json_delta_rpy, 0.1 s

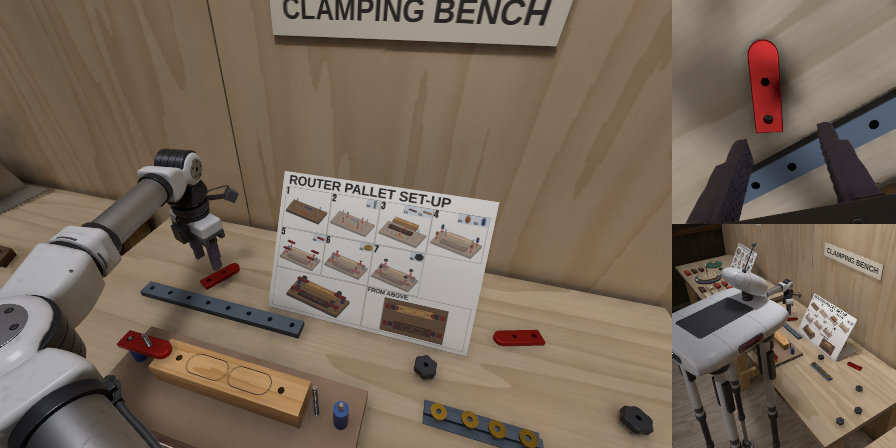R 791 286 89, 0 0 -100, -58 -81 0, 51. Base. Head 0 37. Camera 257 0 582, 80 0 -60, 0 -100 0

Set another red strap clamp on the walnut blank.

{"arm": {"position": {"x": 9.3, "y": -1.3, "z": -3.3}, "rotation": {"roll": 0.0, "pitch": -0.1, "yaw": -2.0}}}
